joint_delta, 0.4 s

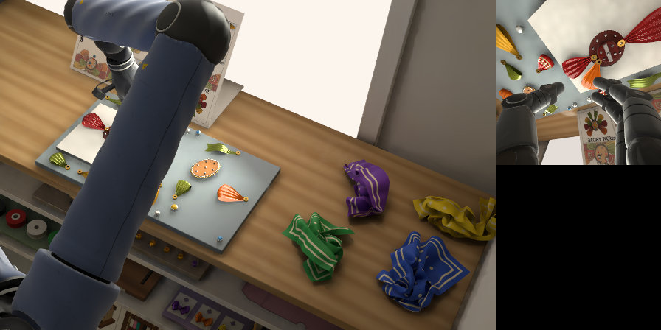R joints 126 -16 -114 93 -67 24 118, 645 291 82, 21 -16 -97, 21 97 -11, 49, tips 0 -37 176, 15 35 178, -15 35 178. Torso joints 555. Camera -128 -841 1416, 48 48 -73, 76 -64 8

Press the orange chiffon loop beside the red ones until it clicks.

R506479499509477486540499t500500501i500500500m500501499
